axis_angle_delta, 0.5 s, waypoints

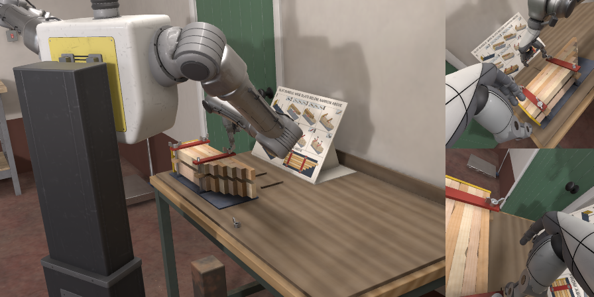R 636 60 159, -1 0 -100, 85 53 -1, 48, tips 12 6 132, 16 96 135, 7 47 80, -11 44 71. L 522 340 314, -7 -7 -99, -66 75 0, 40, tips 14 -23 135, 24 -79 136, 6 -79 135, -11 -79 132. Base. Camera -868 -929 716, 79 54 -31, 54 -84 -8

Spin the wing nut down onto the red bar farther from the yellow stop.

right position: -4.2 -0.8 -0.1; rotation: -0.20 -0.55 -0.81 0.5; gripper: 4.8; thumb: 0.0 0.0 0.0; index: 0.0 0.0 0.0; middle: 0.0 0.0 0.0; ring: 0.0 0.0 0.0
left position: -0.1 0.0 0.0; rotation: -0.59 -0.55 0.60 0.4; gripper: 4.0; thumb: 0.0 0.0 0.0; index: 0.0 0.0 0.0; middle: 0.0 0.1 0.0
base: 0.0 0.0 0.0
